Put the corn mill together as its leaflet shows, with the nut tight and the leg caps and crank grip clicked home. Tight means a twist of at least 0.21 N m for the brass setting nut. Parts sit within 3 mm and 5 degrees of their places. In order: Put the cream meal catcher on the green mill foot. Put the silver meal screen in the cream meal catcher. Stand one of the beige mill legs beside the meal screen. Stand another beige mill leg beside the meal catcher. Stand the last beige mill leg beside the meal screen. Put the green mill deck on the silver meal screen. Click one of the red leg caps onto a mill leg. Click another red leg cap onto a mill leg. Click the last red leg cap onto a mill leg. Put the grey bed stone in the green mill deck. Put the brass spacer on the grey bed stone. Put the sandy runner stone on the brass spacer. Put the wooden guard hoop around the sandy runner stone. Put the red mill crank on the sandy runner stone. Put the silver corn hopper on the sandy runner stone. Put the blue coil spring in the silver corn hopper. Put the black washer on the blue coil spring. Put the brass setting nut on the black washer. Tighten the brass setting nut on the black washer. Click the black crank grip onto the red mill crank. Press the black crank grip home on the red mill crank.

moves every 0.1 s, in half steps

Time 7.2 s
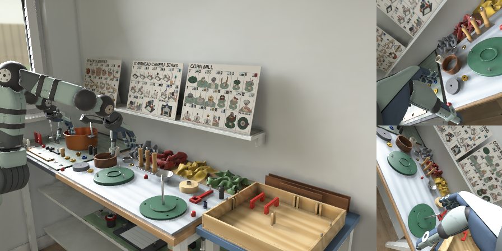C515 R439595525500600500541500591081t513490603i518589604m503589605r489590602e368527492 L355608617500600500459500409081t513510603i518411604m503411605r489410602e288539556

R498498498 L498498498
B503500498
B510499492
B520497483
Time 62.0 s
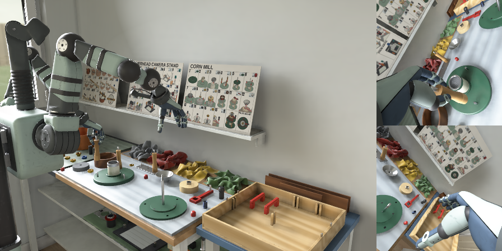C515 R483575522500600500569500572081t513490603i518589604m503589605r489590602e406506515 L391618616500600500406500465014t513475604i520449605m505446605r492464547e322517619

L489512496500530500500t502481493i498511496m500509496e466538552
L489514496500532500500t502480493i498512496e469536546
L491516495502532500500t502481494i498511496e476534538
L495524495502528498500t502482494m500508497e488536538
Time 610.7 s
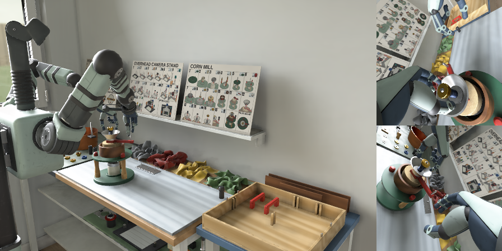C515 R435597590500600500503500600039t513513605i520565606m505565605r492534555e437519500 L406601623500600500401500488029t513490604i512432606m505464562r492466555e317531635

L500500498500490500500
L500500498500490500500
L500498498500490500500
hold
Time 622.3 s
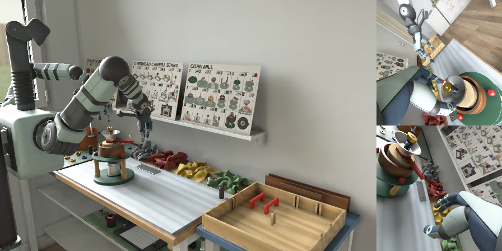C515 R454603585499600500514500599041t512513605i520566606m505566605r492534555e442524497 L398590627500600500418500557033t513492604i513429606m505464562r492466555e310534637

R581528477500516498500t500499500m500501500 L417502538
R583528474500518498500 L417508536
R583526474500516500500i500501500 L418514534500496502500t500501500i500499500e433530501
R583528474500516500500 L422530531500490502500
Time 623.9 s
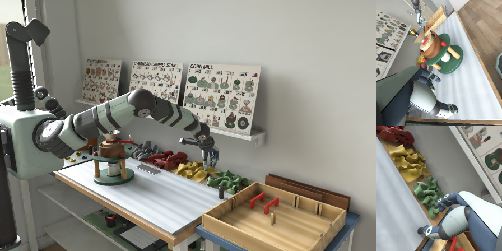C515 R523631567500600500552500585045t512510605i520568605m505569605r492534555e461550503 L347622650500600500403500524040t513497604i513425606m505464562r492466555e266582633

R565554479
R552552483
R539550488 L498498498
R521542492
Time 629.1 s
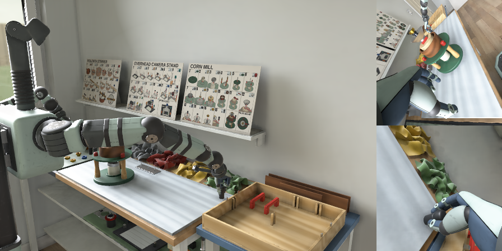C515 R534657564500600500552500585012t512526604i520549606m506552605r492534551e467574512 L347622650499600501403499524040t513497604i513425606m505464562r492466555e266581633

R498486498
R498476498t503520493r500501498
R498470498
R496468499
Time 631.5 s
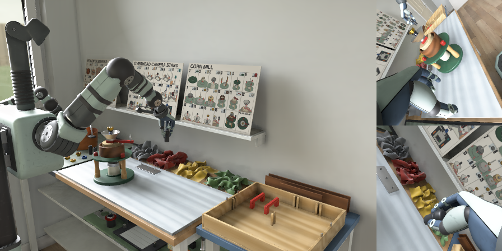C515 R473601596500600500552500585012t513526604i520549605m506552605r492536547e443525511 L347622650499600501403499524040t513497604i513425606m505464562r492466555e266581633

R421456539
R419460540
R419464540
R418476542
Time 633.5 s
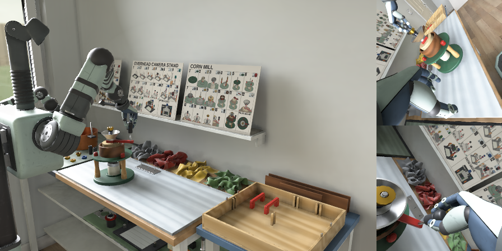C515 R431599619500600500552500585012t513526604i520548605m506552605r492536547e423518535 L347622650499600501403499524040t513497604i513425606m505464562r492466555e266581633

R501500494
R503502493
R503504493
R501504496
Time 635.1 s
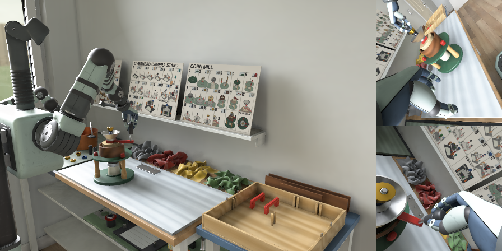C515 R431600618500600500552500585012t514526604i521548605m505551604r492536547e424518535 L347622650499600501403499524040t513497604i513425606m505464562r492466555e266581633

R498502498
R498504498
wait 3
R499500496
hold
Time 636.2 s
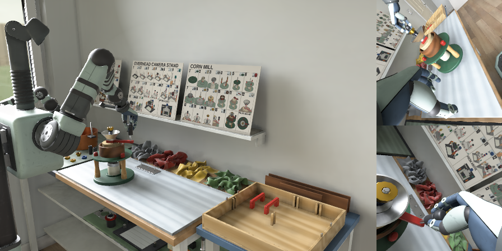C515 R431601619500600500552500585012t513526604i520548605m505551604r492536547e424519536 L347622650499600501403499524040t513497604i513425606m505464562r492466555e266581633

hold
R501504496
R501504496
R501504496
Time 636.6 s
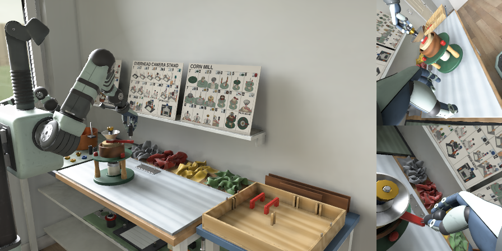C515 R431602619500600500552500585012t512526604i520548605m505552604r492536547e424519536 L347622650499600501403499524040t513497604i513425606m505464562r492466555e266581633

R499504496
R499506496
R499506496
R499506496
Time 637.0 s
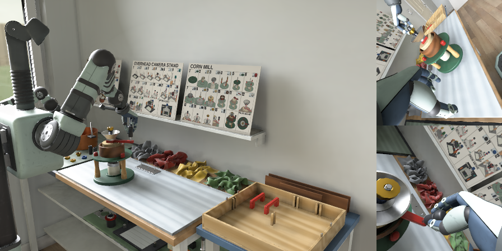C515 R431604619500600500552500585012t512526604i520548605m505552604r492536547e424519537 L347622650499600501403499524040t513497604i513425606m505464562r492466555e266581633

R499506496
R499506496
R501506496
R501506496
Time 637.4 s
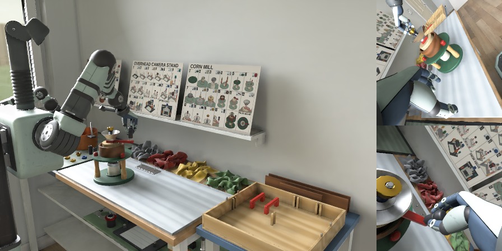C515 R431605618500600500552500585012t512526604i520548605m505552604r492536547e425520537 L347622650499600501403499524040t513497604i513425606m505464562r492466555e266581633

R499506496
R499506496
hold
R499504496
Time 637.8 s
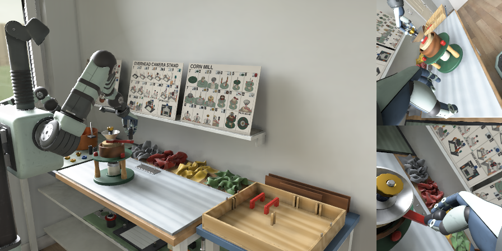C515 R431606618500600500552500585012t512526604i520548605m505552604r492536547e425520538 L347622650499600501403499524040t513497604i513425606m505464562r492466555e266581633

hold
R501502496
R502502498
R502504498
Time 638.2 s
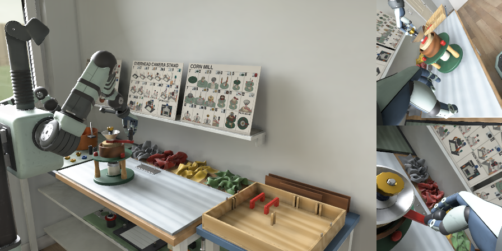C515 R431607619500600500552500585012t512526604i520548605m505552604r492536547e425521538 L347622650499600501403499524040t513497604i513425606m505464562r492466555e266581633

hold
R499502496
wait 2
R499500496
hold
R499502496
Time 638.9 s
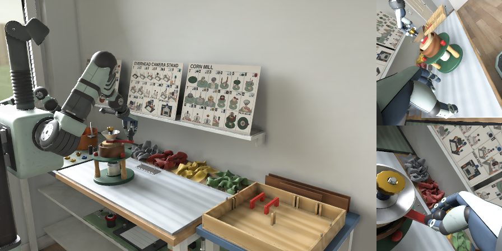C515 R431608618500600500552500585012t512526604i520548605m505552604r492536547e425521539 L347622650499600501403499524040t513497604i513425606m505464562r492466555e266581633

hold
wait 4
R501502496t503520493
hold
R502504498
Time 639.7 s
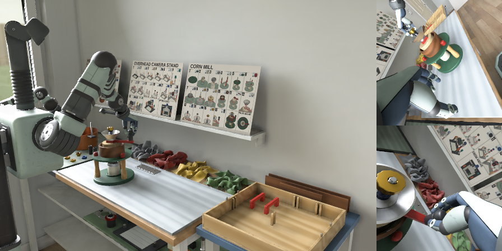C515 R431608618500600500552500585012t513526604i521548605m505552604r492536547e425521539 L347622650499600501403499524040t513497604i513425606m505464562r492466555e266581633

hold
hold
R501504496
hold
hold
R501506496
hold
hold
hold
Rm500491497
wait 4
R501504496
hold
R501502496
hold
hold
R499500496
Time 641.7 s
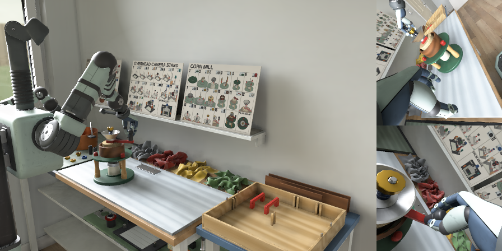C515 R431608619500600500552500585012t513526604i521548605m505552605r492536547e425521539 L347622650499600501403499524040t513497604i513425606m505464562r492466555e266581633

hold
hold
hold
R501498496
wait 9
R500498498
R499496496
hold
hold
hold
R501496496
hold
hold
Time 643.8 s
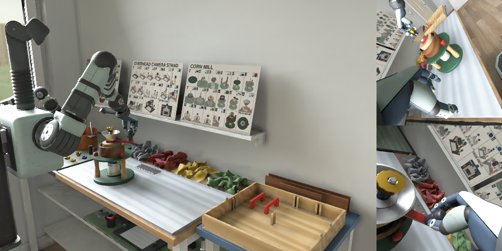C515 R431608618500600500552500585013t513525605i521549606m505552605r492536547e425521539 L347622650499600501403499524040t513497604i513425606m505464562r492466555e266581633

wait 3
Rt501510497i499495499m500495498
Rt499500500i500499500m500499500
Rt500499500i500501500m500501500
hold
R499498496t500500499i500501500m500501500
Rt500499500i500501500m500501500
Rt500496499i500505499m500505499
Rt500492500i499512499m500508500r500499504
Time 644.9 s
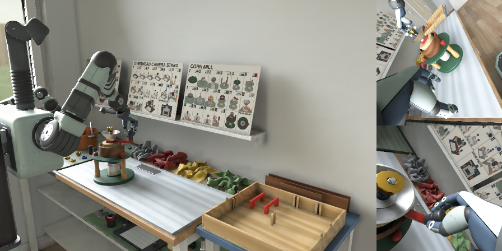C515 R431608618500600500552500585020t513521604i521553605m505556605r492536547e425521538 L347622650499600501403499524040t513497604i513425606m505464562r492466555e266581633

Rt500490500i499513500m500510500r500498505
Rt500490500i499513500m500511500r500498506
Rt500492500i500510500m500509500r500499505
Ri500506500
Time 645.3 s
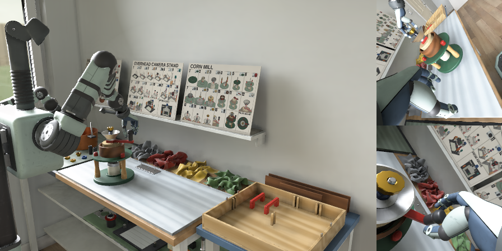C515 R431608618500600500552500585045t513511604i520568605m505568605r492534554e425521538 L347622650499600501403499524040t513497604i513425606m505464562r492466555e266581633

hold
hold
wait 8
R499488496
R499476496i500501500
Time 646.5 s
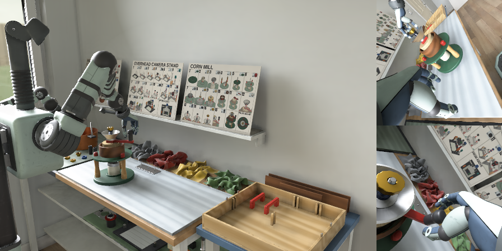C515 R431607618500600500552500585048t513509604i520569605m505570605r492534555e425521538 L347622650499600501403499524040t513497604i513425606m505464562r492466555e266581633

R499460496
R499450494t500499500m500501500
R506442485500496500500t500498500i500502500m500502500
R513446469500490500500i500501500
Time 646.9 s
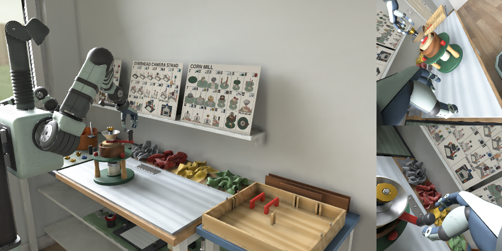C515 R431598618500600500552500586050t513508604i520571605m505570605r492534555e423517533 L347622650499600501403499524040t513497604i513425606m505464562r492466555e266581633

R524470449500484500500t500496500i500504500m500504500
R532498434500478500500t500499500i500501500m500501500 L501498496500500500500
R536514425500476500500t500496500i500504500m500504500
R536518423500476500500t500499500i500501500m500501500
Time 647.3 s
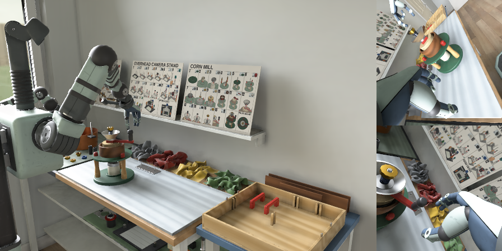C515 R437595606500600500539500592055t513506604i520573605m505573605r492534555e431516519 L347622650500600500403499524040t513497604i513425606m505464562r492466555e266581633

R534518423500474500500t500495500i500504500m500504500e552524421
R534518425500474500500t500499500i500501500m500501500e550532421
R534520423500476500500t500496500i500504500m500504500e544534420
R534518423500476500500t500499500i500501500m500501500e535536419
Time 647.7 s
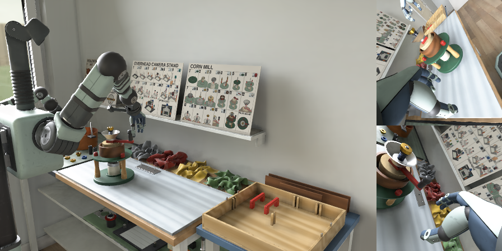C515 R444599590500600501522499598061t513503604i520576605m505576605r492534555e441522501 L347622650500600500403500524040t513497604i513425606m505464562r492466555e266581633

R534518423498476500500t500495500i500504500m500505500e529540420
R534518425498476500500t500498500i500501500m500501500e526544423
R530514434500478500500t500496500i500504500m500504500e525548431
R523510445500482500500t500499500i500502500m500502500e523550442
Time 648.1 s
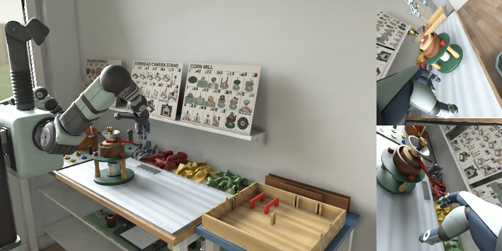C515 R451603576500600501505499600068t513499604i520579606m506579605r492534555e446531485 L347622650500600500403500524040t513497604i513425606m505464562r492466555e266581633

R518508459500486500500t500496500i499505500m500505500e518544459
R513508469498490500500t500493499i499507499m500507499e512534472
Rt500492499i500507499m500508500e506516489
R501500494i500505499
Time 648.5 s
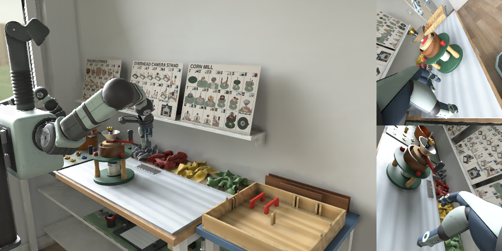C515 R454605569499600500497500600081t513492604i520587605m506587605r492534555e449539478 L347622650499600500403499524040t513497604i513425606m505464562r492466555e266581633

R500498498500500498500
hold
R498498500t500501501i500499501m500499500
R495496507500502500500t500505501i500497501m500497500
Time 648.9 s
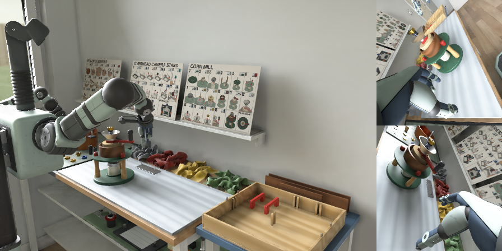C515 R454605570500600500497500600081t513489603i520589604m506589605r492534555e449538478 L347622650500600500403499524040t513497604i513425606m505464562r492466555e266581633

R490494516500504500500t500501501i500499501m500499500e505494517
R482490529500506500500t500502501i500498501
R478486540500508500500t500506502i500495501m500498500
R474480551502512500500t500501500i500499500m500499500
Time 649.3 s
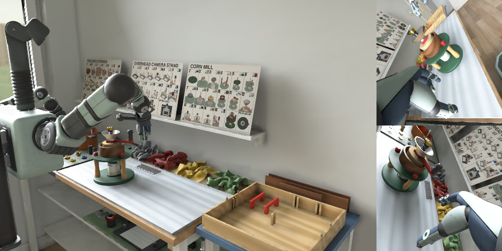C515 R451603575500600499501501600081t513493604i520585606m506588605r492534555e449535484 L347622650499600500403499524040t513497604i513425606m505464562r492466555e266581633

R469476560502514500500t500503500i500497500m500496500
R466476562500514500500t500503500i500497500m500495500
R466474564500514500500t500504500i500494500m500494500
R468476564502514500500t500504500m500493500
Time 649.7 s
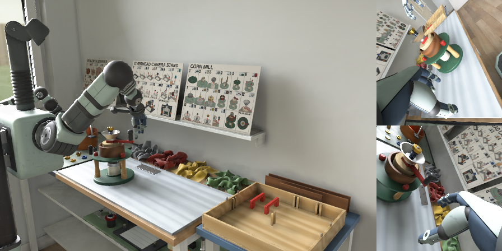C515 R445598589500600499511501599071t513498605i520581606m506582605r492534555e445526498 L347622650499600500403499524040t513497604i513425606m505464562r492466555e266581633

R470478564502514500500t500505500i500496500
R470482562500512500500i500496500m500495500
R468486562500510500500t500503500i500496500m500495500
R466492566502506500500t500503500i500497500m500495500
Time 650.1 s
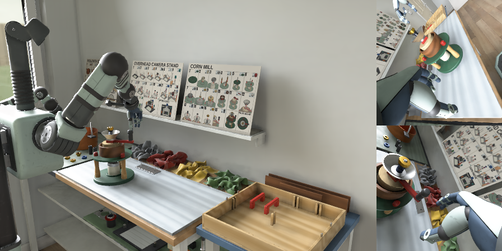C515 R438594603500600499520501598061t513502605i520575606m505576605r492534555e439521512 L347622650499600500403499524040t513497604i513425606m505464562r492466555e266581633

R469498568t500503500i500496500m500496500
R473504567t500503500
R476510561t500501500i500501500e487512569
R482526539t500507500i500498500m500495499r500500499e499518553
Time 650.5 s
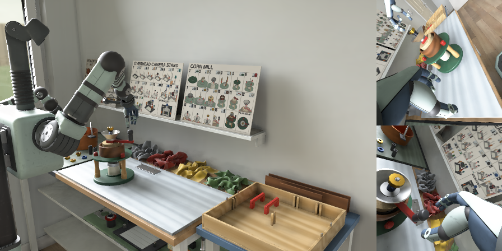C515 R432595617501600500521500598054t513505605i520572606m505572605r492534555e434521527 L347622650500600500403499524040t513497604i513425606m505464562r492466555e266581633

R491540518t500501500i500499500m500499500r500500501
R498540502t500504500i500498500m500497500r500501500
R499528496t500499500m500502501r500500501
R499514496m500502500
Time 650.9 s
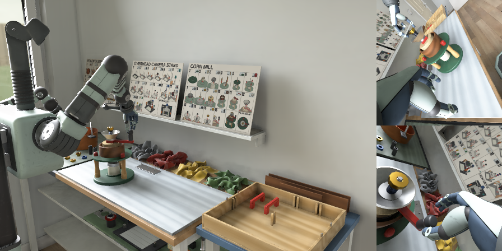C515 R431603620501600500521500598049t513508605i520571606m505570605r492534555e436524532 L347622650499600500403499524040t513497604i513425606m505464562r492466555e266581633

Rm500502500 L499498496
hold
hold
hold
R504500497
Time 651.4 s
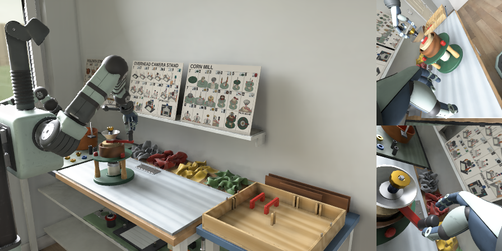C515 R431603620501600500521500598051t513508605i520571606m505572605r492534556e436525532 L347622650500600500403500524040t513497604i513425606m505464562r492466555e266581633

R506500499
R504500501
hold
R500500500
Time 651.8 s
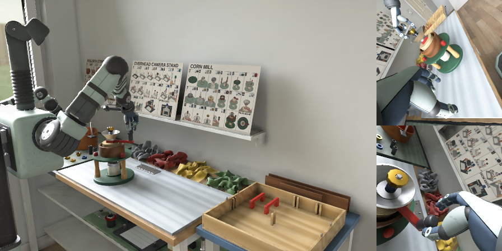C515 R431604621501600500521500598051t513508605i520571606m505572605r492534556e436525533 L347622650500600500403499524040t513497604i513425606m505464562r492466555e266581633

hold
R502500500
hold
R502500500
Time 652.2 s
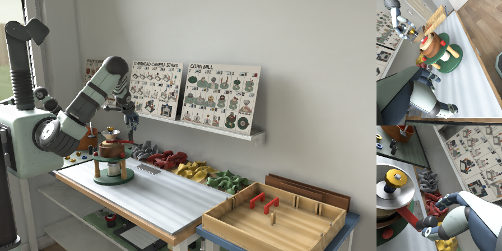C515 R432604621501600500521500598051t513507605i520571606m505572605r492534556e436525533 L347622650500600500403499524040t513497604i513425606m505464562r492466555e266581633

hold
R500498500
R500498500
hold
